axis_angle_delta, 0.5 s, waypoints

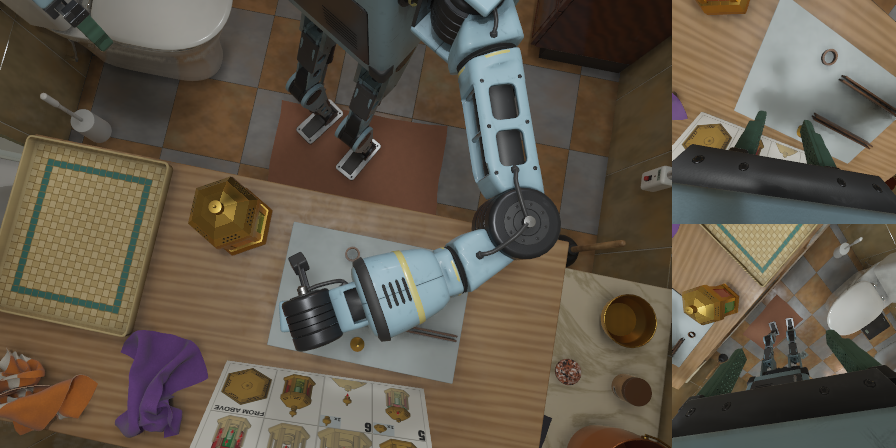R 414 -123 429, 0 0 -100, 0 -100 0, 110. L 493 399 166, 0 0 -100, -74 67 0, 48. Base. Camera 431 386 1028, -9 -8 -99, -68 73 0

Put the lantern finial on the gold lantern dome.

right position: 0.0 0.0 0.0
left position: 0.4 11.1 -8.4; rotation: 0.06 0.04 -1.00 0.8
base: 0.0 0.0 0.0
